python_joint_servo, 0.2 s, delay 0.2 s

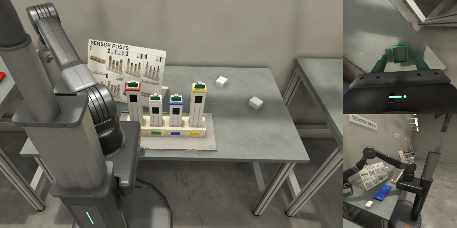R joints -35 79 45 0 56 77, 656 341 26, 0 0 -100, 67 74 0, 73. Torso joints 499. Base. Camera -521 -247 926, 70 -1 -72, 1 -100 2
arm.servo_j([-0.615, 1.372, 0.790, -0.001, 0.982, 1.348])
arm.gripper.move(0.073)
torso.move(0.499)
base.move(0.000, 0.000, 0.000)

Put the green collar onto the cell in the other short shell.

arm.servo_j([-0.611, 1.391, 0.790, 0.000, 0.959, 1.350])
arm.gripper.move(0.036)
